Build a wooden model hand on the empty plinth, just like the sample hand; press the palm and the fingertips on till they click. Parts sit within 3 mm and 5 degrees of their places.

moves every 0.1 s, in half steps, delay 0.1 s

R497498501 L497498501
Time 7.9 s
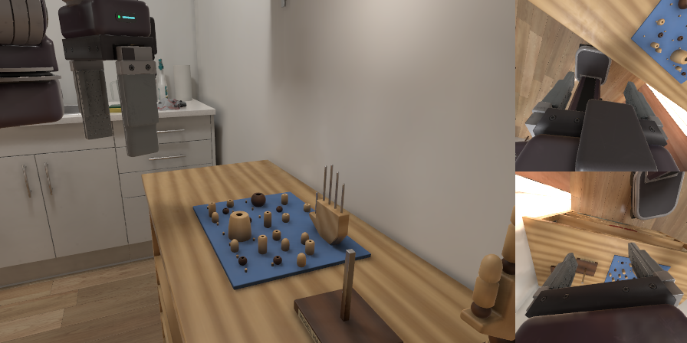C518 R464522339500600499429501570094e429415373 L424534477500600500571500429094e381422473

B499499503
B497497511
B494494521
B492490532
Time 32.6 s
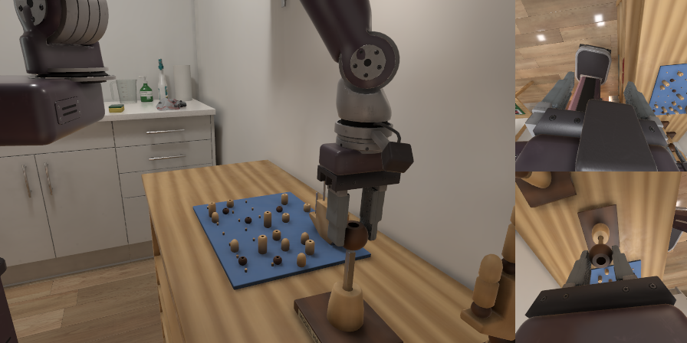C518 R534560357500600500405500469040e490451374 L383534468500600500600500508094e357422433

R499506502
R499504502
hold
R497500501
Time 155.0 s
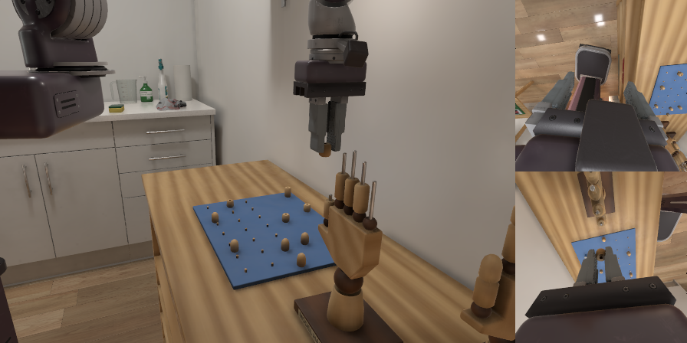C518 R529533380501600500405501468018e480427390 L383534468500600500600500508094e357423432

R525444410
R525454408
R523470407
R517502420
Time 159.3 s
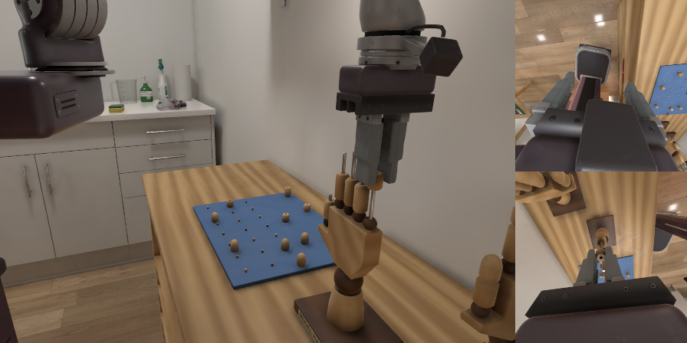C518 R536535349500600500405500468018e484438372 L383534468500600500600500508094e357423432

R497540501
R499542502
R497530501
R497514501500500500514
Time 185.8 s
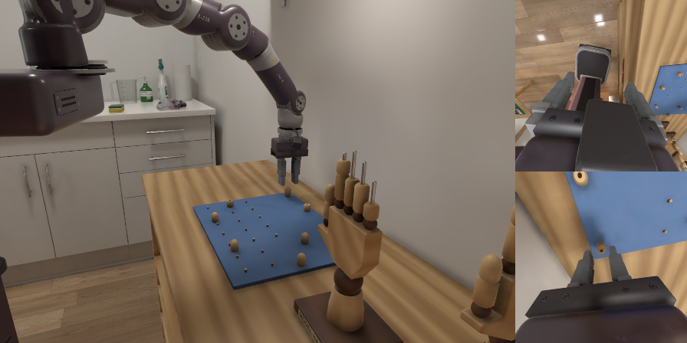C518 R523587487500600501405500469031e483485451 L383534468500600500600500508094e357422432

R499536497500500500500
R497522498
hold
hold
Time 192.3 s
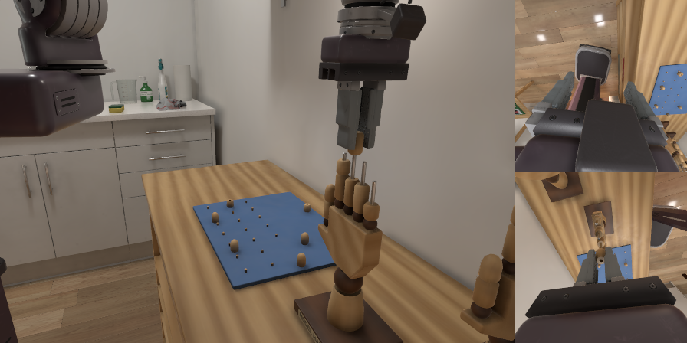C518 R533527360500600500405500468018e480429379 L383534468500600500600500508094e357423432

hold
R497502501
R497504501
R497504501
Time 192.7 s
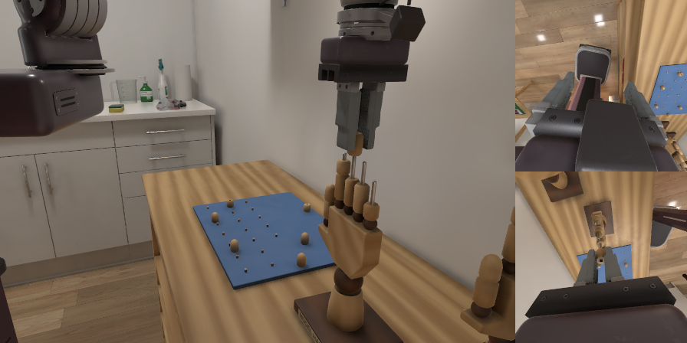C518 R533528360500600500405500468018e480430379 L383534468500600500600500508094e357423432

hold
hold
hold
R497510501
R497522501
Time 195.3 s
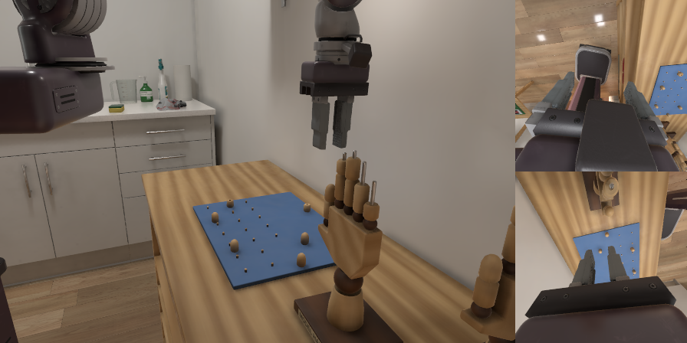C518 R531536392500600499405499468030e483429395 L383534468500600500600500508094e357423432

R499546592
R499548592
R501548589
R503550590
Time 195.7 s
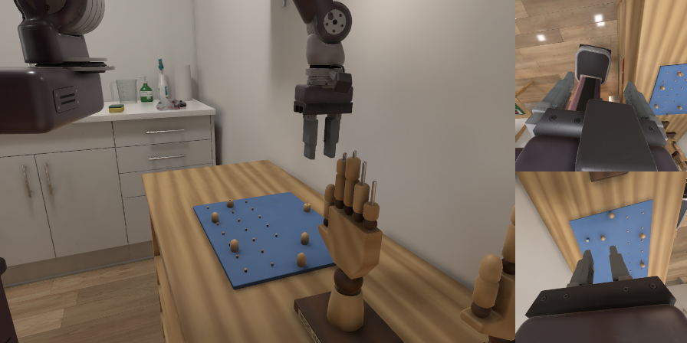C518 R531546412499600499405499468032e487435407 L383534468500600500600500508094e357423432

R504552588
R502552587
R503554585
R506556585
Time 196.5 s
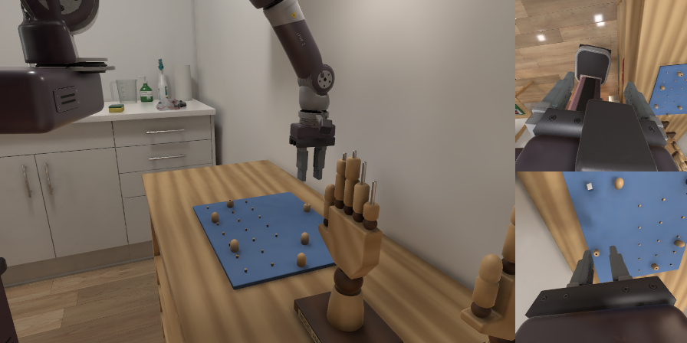C518 R533571450499600499405499468032e492461431 L383534468500600500600500508094e357422432

R503558546
R501546526
R501524510
hold
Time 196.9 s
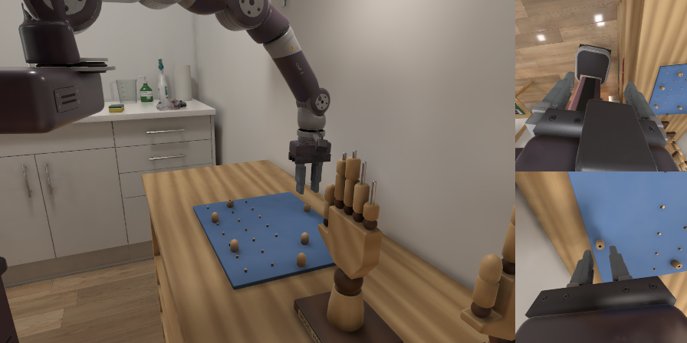C518 R534584461499600499405499468032e492476437 L383534468500600500600500508094e357422432

hold
hold
hold
R499498497
R500498496
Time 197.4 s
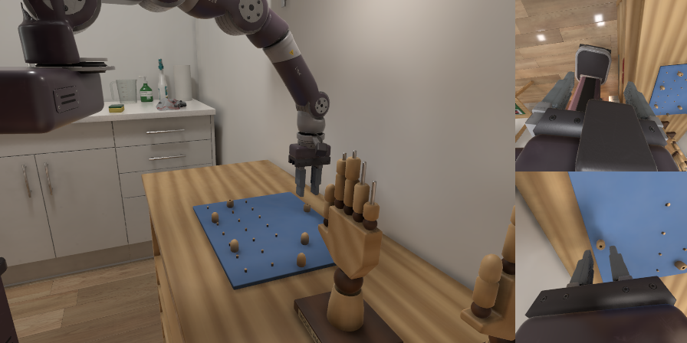C518 R534585462500600500405500468032e492477438 L383534468500600500600500508094e357423432

hold
hold
hold
R496514495
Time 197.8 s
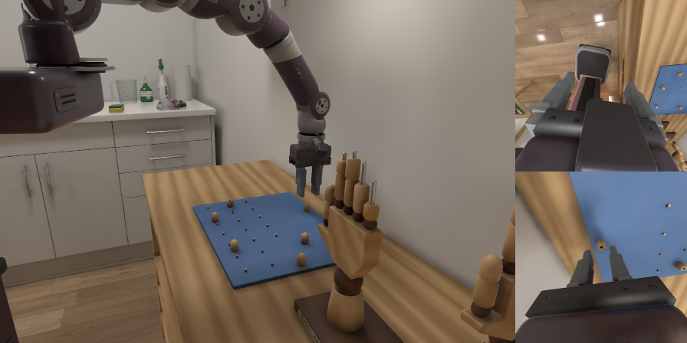C518 R534585461500600500405500468032e492478437 L383534468500600500600500508094e357423432

R496532495
R498540496
R499536497
R498522496
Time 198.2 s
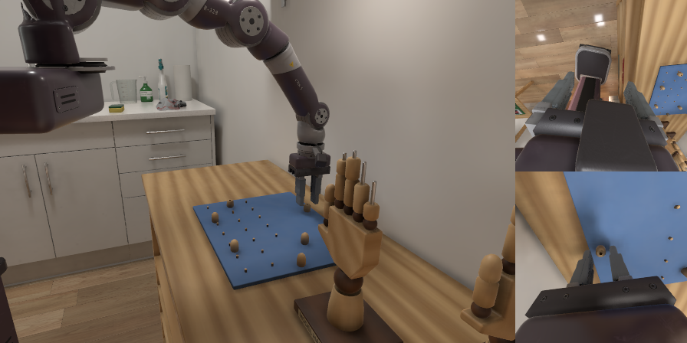C518 R534591461499600500405499468032e492483437 L383534468500600500600500508094e357423432

hold
hold
R498496499501502498468
hold
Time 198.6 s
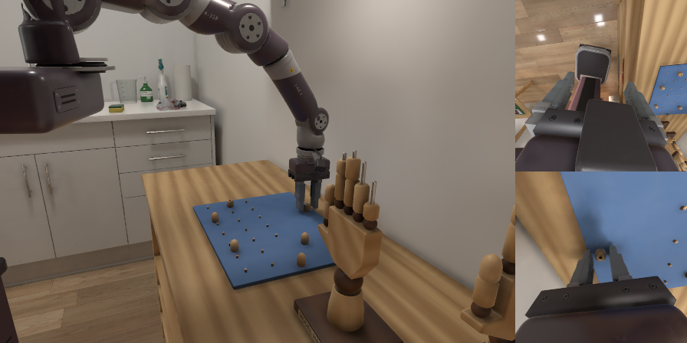C518 R534594461500600500405500468032e492486437 L383534468500600500600500508094e357422432

R498498499500500500500
hold
hold
hold
R499476497
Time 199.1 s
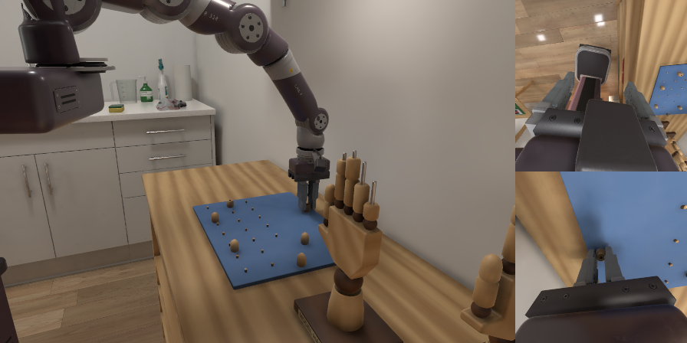C518 R534594461500600500405500468018e492486437 L383534468500600500600500508094e357423432

R500454493
R498436471
R499424446
R501422428
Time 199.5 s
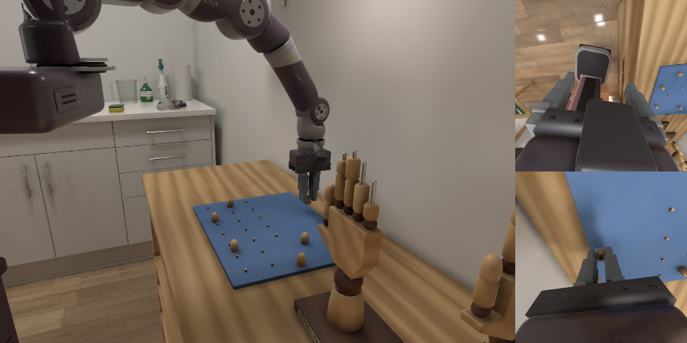C518 R534586458500600500405501468018e492477436 L383534468500600499600500508094e357423432

R501426419
R502428415
R500430414
R501432412
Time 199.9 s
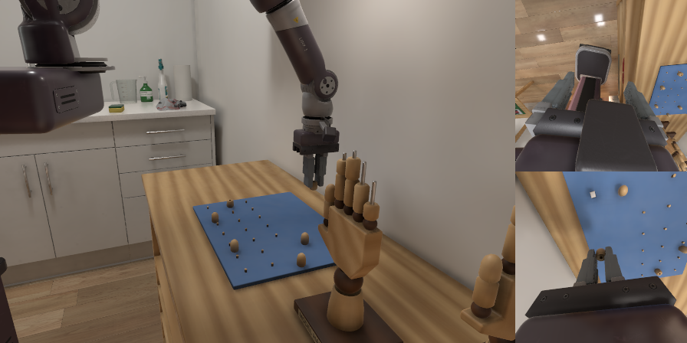C518 R535570442501600501405501469018e493459426 L383534468500600499600500508094e357423432

R501436412
R499436411
R500436409
R500436409
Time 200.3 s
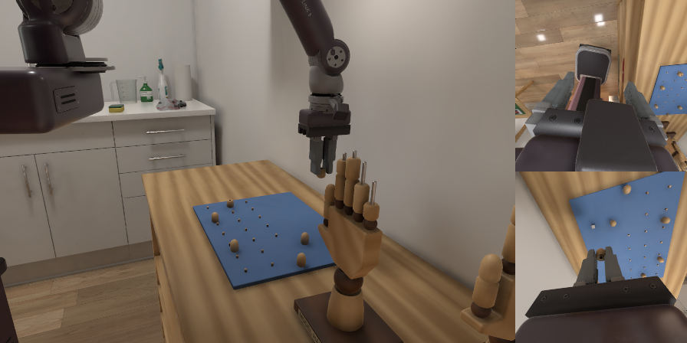C518 R535556424500600501405501469018e491445414 L383534468500600499600500508094e357423432

R500438409
R498438408
R498440408
R499442407
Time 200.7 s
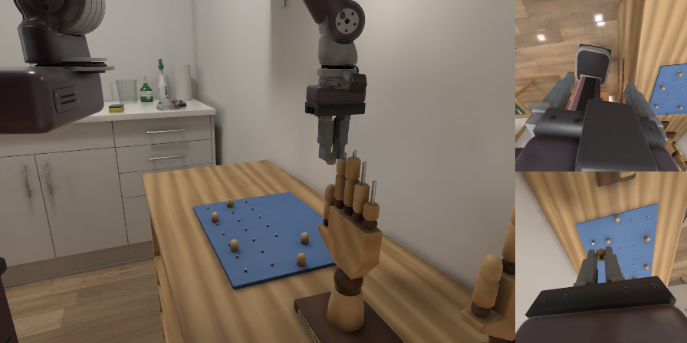C518 R536543404500600500405500469018e487435402 L383534468500600499600500508094e357423432

R499442407500500500500
R498444406
R496446405
R497450403
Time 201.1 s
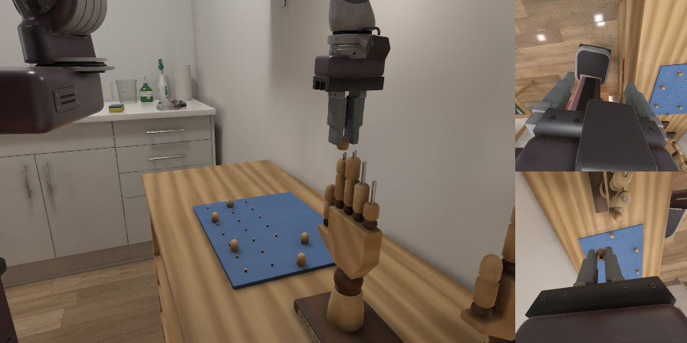C518 R536533387501600501405501469018e483429391 L383534468500600500600500508094e357423432

R495456402
R494472404
R495490411
R496512437
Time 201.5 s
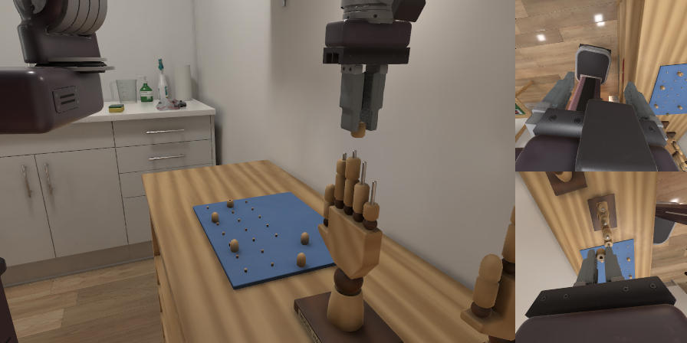C518 R535523364500600501405500468018e480427381 L383534468500600500600500508094e357423432

R496528467
R497522489
hold
hold
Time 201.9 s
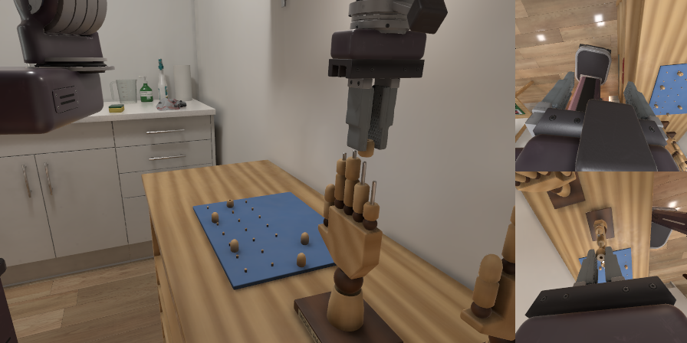C518 R535527354500600500405500468018e481431376 L383534468500600500600500508094e357423432

hold
hold
hold
hold
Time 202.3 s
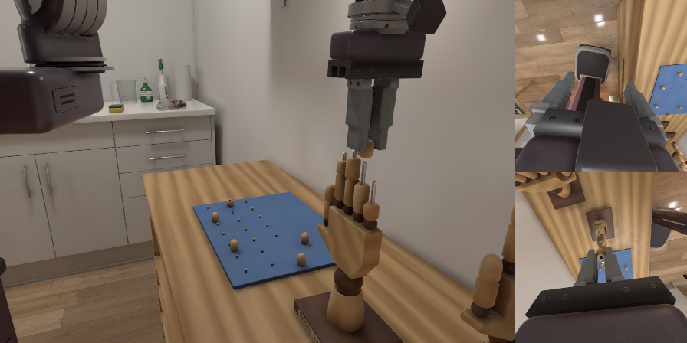C518 R535527354500600500405500469018e481431376 L383534468500600500600500508094e357423432

R496498502
R496498502
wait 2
R499500502
R499506502
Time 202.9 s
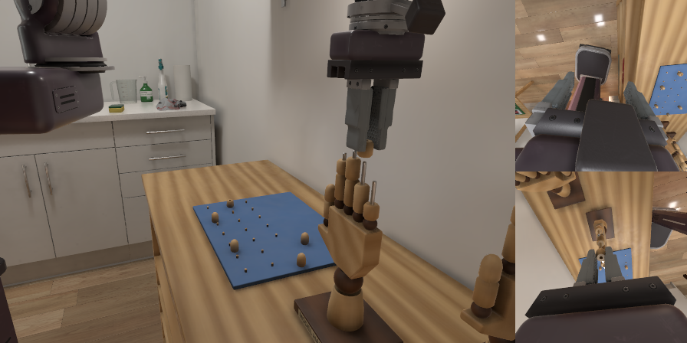C518 R534527355500600500405500468018e481431376 L383534468500600500600500508094e357423432

R497508501
R497506501
R497504501
R496504502
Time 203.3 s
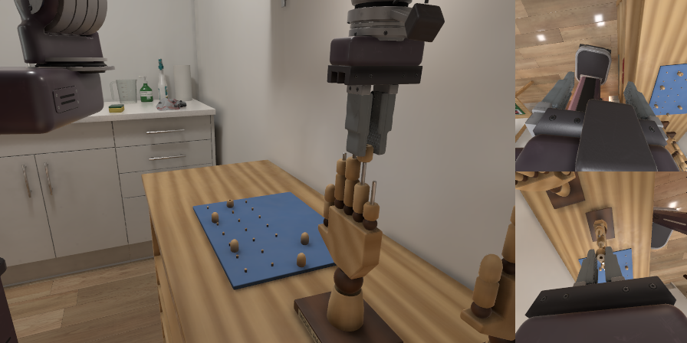C518 R535528355500600500405500468018e481431376 L383534468500600500600500508094e357423432

hold
R497506501
hold
R498506499
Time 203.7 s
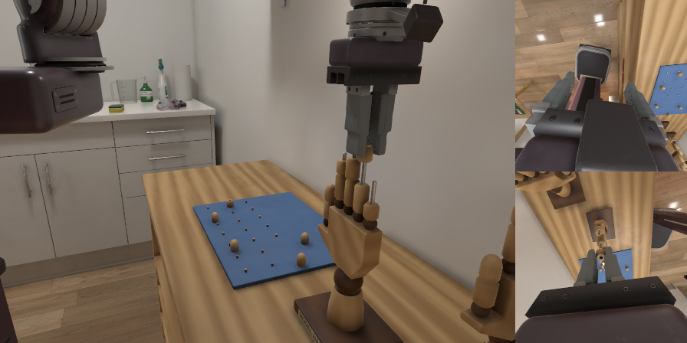C518 R535528355500600500405500468018e481432376 L383534468500600500600500508094e357423432

R498508499
hold
R500498500
hold
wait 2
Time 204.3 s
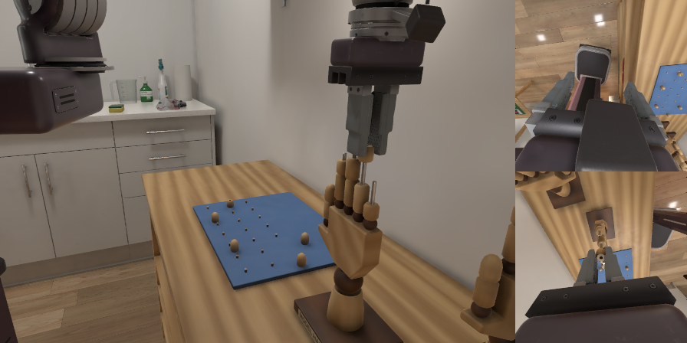C518 R535528355500600500405500468018e482432376 L383534468500600500600500508094e357423432

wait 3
R498500499
hold
hold
R499500502
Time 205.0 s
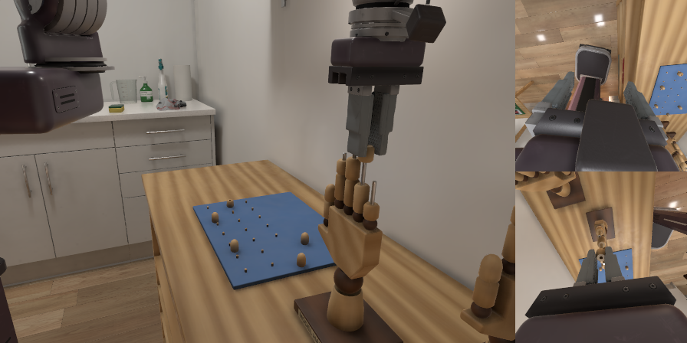C518 R535528355500600500405500469018e482432376 L383534468500600500600500508094e357423432

hold
R496500502
hold
R495502501
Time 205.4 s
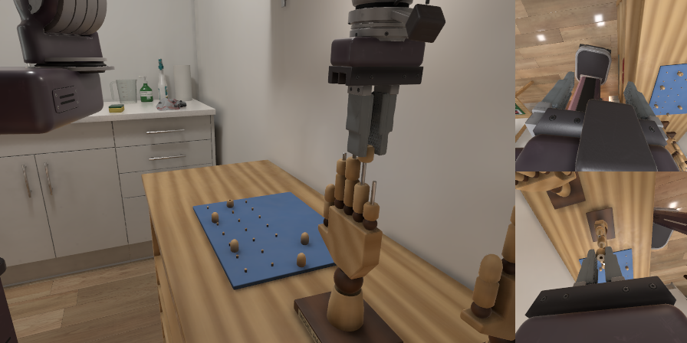C518 R535528355500600500405500468018e481432376 L383534468500600500600500508094e357423432

R494502499
R497502498
hold
R500500500
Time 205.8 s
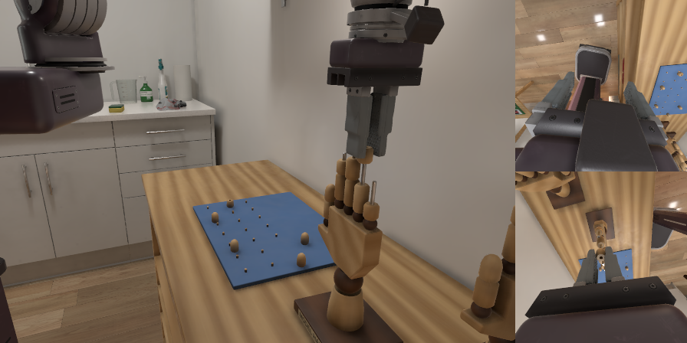C518 R535529355500600500405500469018e481432376 L383534468500600500600500508094e357423432

R499498502
R499500502
hold
R499502502
R499504502
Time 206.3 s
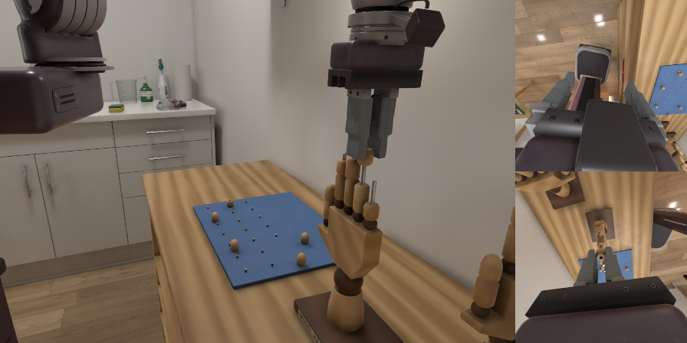C518 R535529355500600500405500468018e482432376 L383534468500600500600500508094e357423432

R499504502
hold
hold
R499488502
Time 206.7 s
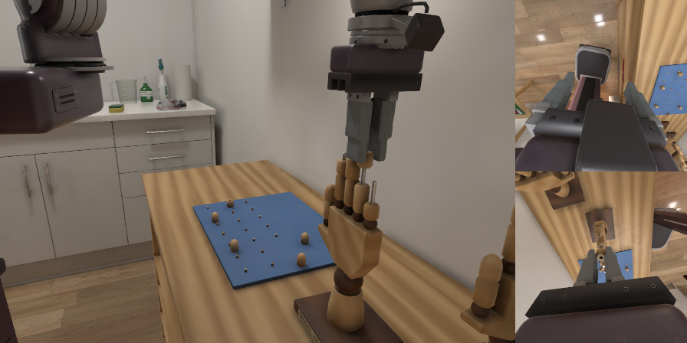C518 R535530355500600500405500468018e482433376 L383534468500600500600500508094e357423432

R499478502
R497482501
hold
R497498501
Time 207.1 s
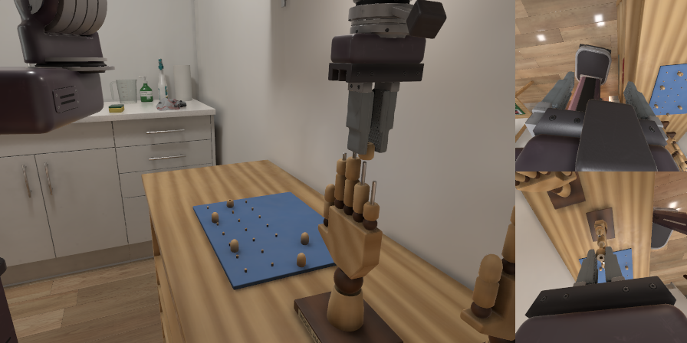C518 R535527355500600500405500468018e481431376 L383534468500600500600500508094e357423432

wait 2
R497500501
R496500500
R496502500
R497504501
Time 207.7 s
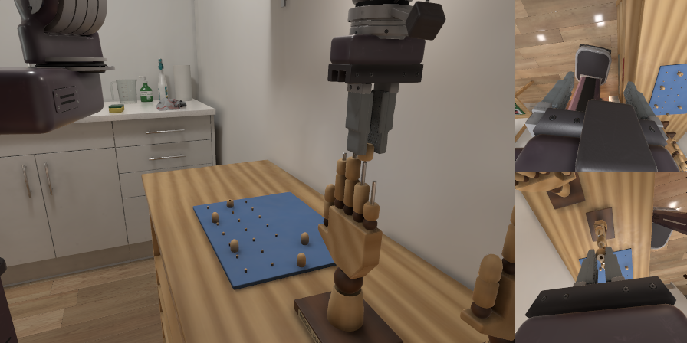C518 R535528355500600500405500469018e481431376 L383534468500600500600500508094e357423432

hold
R499502502
hold
R498500499
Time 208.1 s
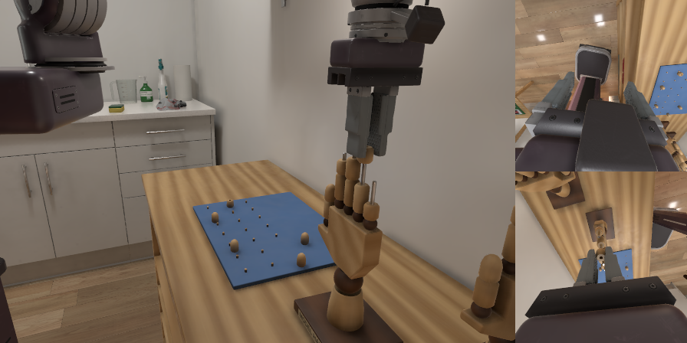C518 R535529355500600500405500469018e481432376 L383534468500600500600500508094e357423432

R498500499
R498500499
hold
R497500501
R496500502
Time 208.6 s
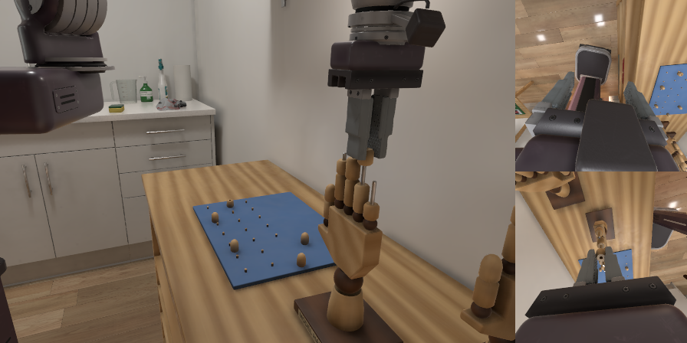C518 R535529354500600500405500469018e482432376 L383534468500600500600500508094e357423432

R498500503
hold
R497502501
R497504501
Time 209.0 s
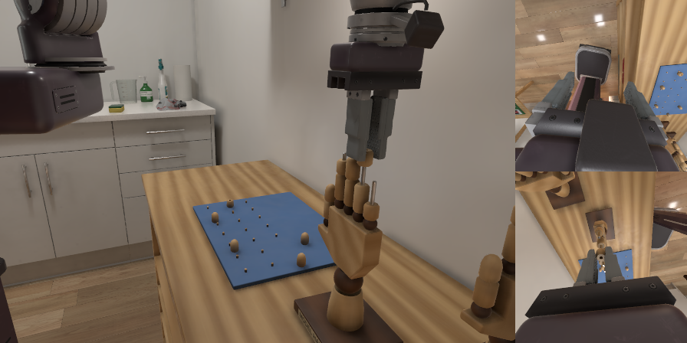C518 R535530355500600500405500468018e482432376 L383534468500600500600500508094e357423432

R497504501
hold
hold
hold
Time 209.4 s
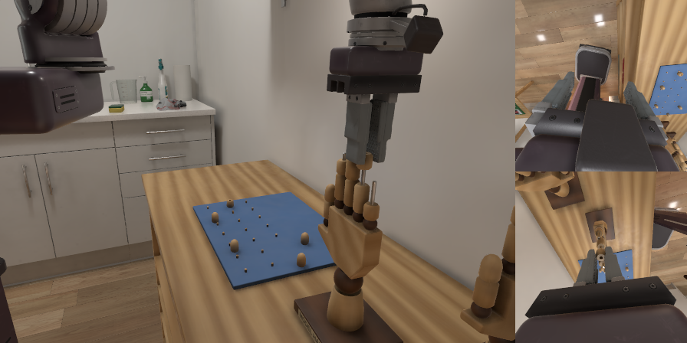C518 R535531355500600500405500469018e482433376 L383534468500600500600500508094e357423432

R497512501
R497526501
R497526501
R497516501500500500515
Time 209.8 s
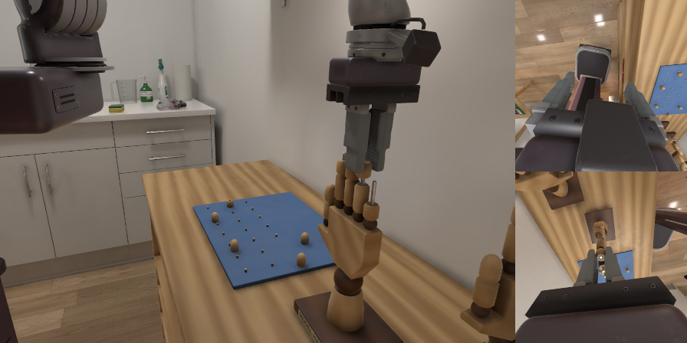C518 R535534355500600500405500469018e483434375 L383534468500600500600500508094e357423432

R497506501500500500509
hold
hold
hold
hold
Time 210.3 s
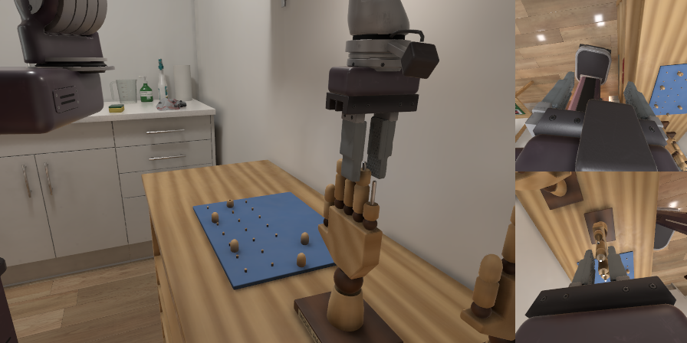C518 R534536355500600500405500468027e484436375 L383534468500600500600500508094e357423432

R497478501
R495458504
R491454520
R483464544
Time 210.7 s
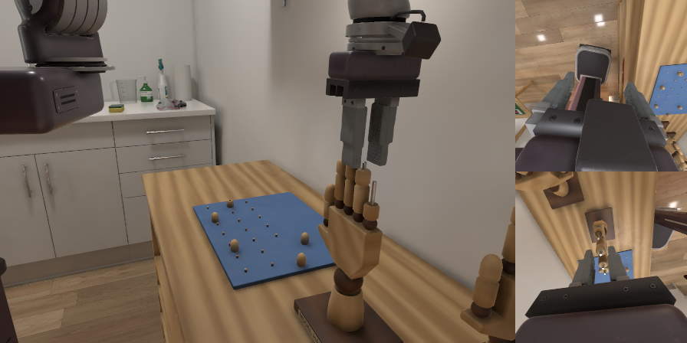C518 R534531355500600500405500469027e482433376 L383534468500600500600500508094e357423432

R473486570500500500500
R465506591
R461518598
R458526598
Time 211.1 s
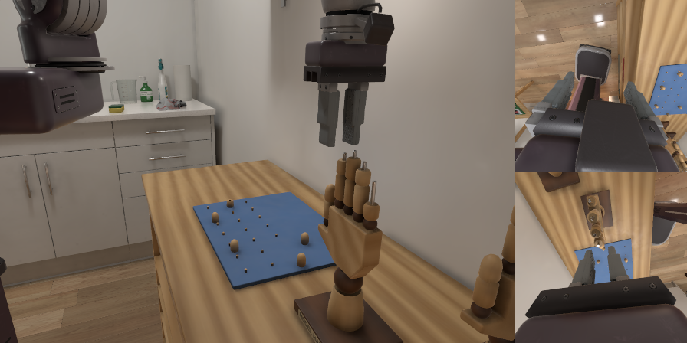C518 R528529371500600500405500469027e478426383 L383534468500600500600500508094e357423432

R458532594
R457536593500500500504
R455538592
R456538590
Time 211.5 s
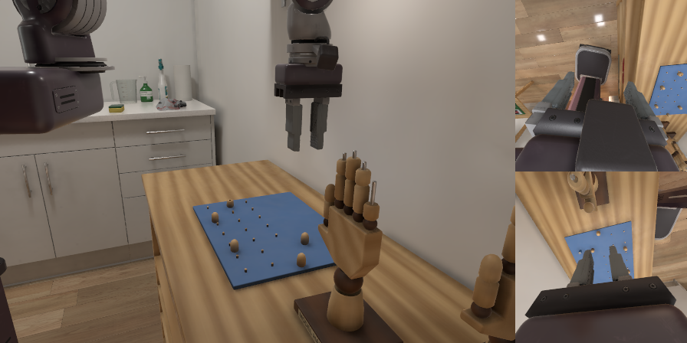C518 R520537392501600499405500469031e477424394 L383534468500600500600500508094e357423432

R456540590
R457542588
R455544587
R454544589
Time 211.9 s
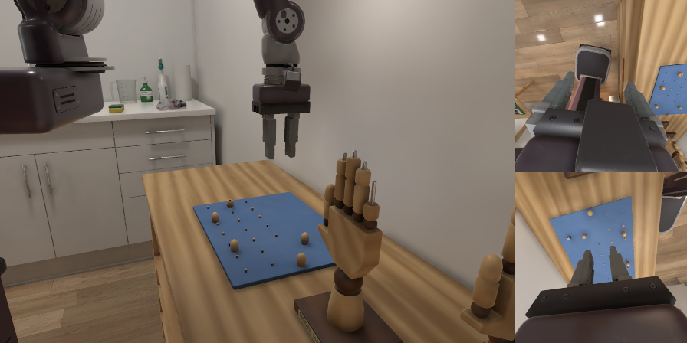C518 R511546412500600499405500469031e477427406 L383534468500600500600500508094e357423432

R455544587
R455546587
R456548586
R456550583
